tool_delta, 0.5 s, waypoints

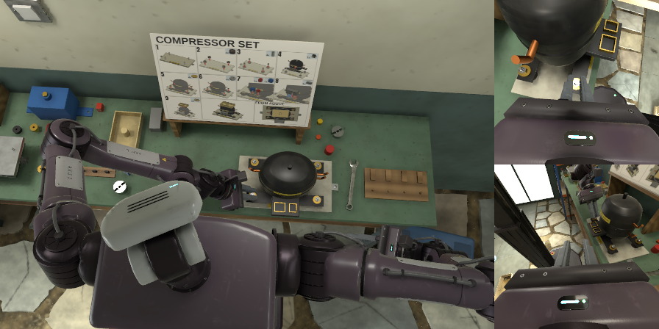R 274 1149 171, -88 40 23, 26 0 97, 24. L 17 1282 338, 65 76 6, 11 -1 -99, 12. Base. Camera 1339, 0 95 32, 100 0 0

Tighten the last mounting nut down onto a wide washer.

R500500500 L500500501481500522488 B500500500
